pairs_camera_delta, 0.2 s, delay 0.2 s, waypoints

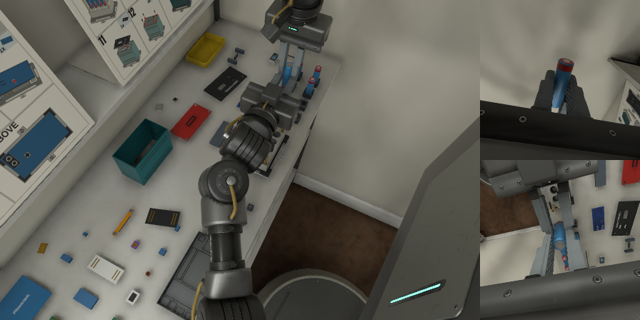R 100 -191 681, -2 51 86, -89 -39 21, 18. L 102 -180 709, 45 -77 46, -89 -40 21, 17. Base. Camera 1585, 2 -51 -86

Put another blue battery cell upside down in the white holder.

R: position x=+0 y=+0 z=-1 rotation rx=+0.3 ry=+0.2 rz=-0.2 grip=-9 | L: position x=+0 y=+0 z=+0 grip=+17 | base forward=+0 left=+0 turn_left=+0.1
